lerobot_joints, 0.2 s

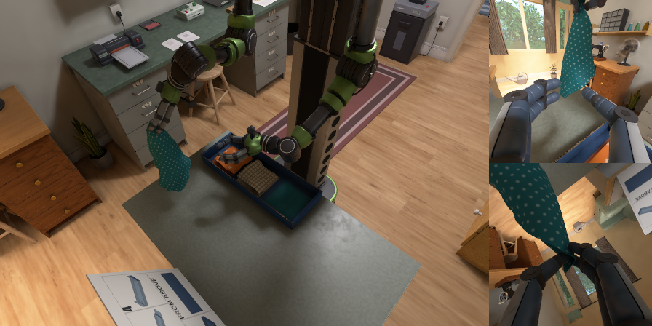R joints -25 11 104 -38 -97 -37, 633 -47 345, 76 12 -63, 21 89 42, 0, tips 0 -6 146, 12 4 147, -12 4 148. L joints -2 -14 80 94 -68 -24, 480 59 194, 86 -50 -7, -51 -86 -3, 32, tips 0 25 146, 12 -23 147, -12 -24 146. Torso joints 839. Base. Camera 848 657 950, -39 -51 -77, -74 67 -7
{"right_j1.pos": -24.8, "right_j2.pos": 11.1, "right_j3.pos": 104.3, "right_j4.pos": -37.9, "right_j5.pos": -97.3, "right_j6.pos": -37.3, "right_grip.pos": 0, "right_thumb_x.pos": 0.0, "right_thumb_y.pos": -6.3, "right_thumb_z.pos": 146.4, "right_index_x.pos": 11.5, "right_index_y.pos": 4.5, "right_index_z.pos": 147.4, "right_middle_x.pos": -11.5, "right_middle_y.pos": 4.4, "right_middle_z.pos": 148.0, "left_j1.pos": -2.1, "left_j2.pos": -14.0, "left_j3.pos": 79.6, "left_j4.pos": 94.5, "left_j5.pos": -68.2, "left_j6.pos": -23.6, "left_grip.pos": 25, "left_thumb_x.pos": 0.0, "left_thumb_y.pos": 25.3, "left_thumb_z.pos": 145.6, "left_index_x.pos": 11.5, "left_index_y.pos": -23.4, "left_index_z.pos": 146.7, "left_middle_x.pos": -11.5, "left_middle_y.pos": -23.9, "left_middle_z.pos": 146.5, "t1.pos": 839.4, "forward.pos": 0.0, "left.pos": 0.0, "turn_left.pos": 0.0}

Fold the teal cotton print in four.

{"right_j1.pos": -26.5, "right_j2.pos": 11.4, "right_j3.pos": 102.9, "right_j4.pos": -45.1, "right_j5.pos": -94.6, "right_j6.pos": -44.4, "right_grip.pos": 0, "right_thumb_x.pos": 0.0, "right_thumb_y.pos": 4.8, "right_thumb_z.pos": 141.5, "right_index_x.pos": 11.5, "right_index_y.pos": -4.2, "right_index_z.pos": 143.5, "right_middle_x.pos": -11.5, "right_middle_y.pos": -5.7, "right_middle_z.pos": 143.7, "left_j1.pos": -2.2, "left_j2.pos": -14.0, "left_j3.pos": 79.6, "left_j4.pos": 94.5, "left_j5.pos": -68.1, "left_j6.pos": -23.7, "left_grip.pos": 25, "left_thumb_x.pos": 0.0, "left_thumb_y.pos": 25.7, "left_thumb_z.pos": 145.5, "left_index_x.pos": 11.5, "left_index_y.pos": -23.7, "left_index_z.pos": 146.8, "left_middle_x.pos": -11.5, "left_middle_y.pos": -24.6, "left_middle_z.pos": 146.3, "t1.pos": 839.4, "forward.pos": 0.0, "left.pos": 0.0, "turn_left.pos": 0.0}
